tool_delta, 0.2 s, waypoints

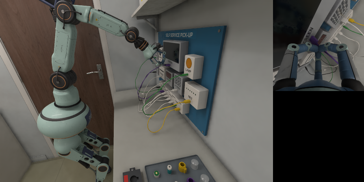R 146 188 777, 68 73 5, -72 68 -15, 0, tips 0 -9 131, 6 3 132, -6 3 132. Base. Camera 539, -4 42 91, 100 9 0

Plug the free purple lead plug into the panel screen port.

R499512454502500497512t500495502i506505500m495505501 B500500500
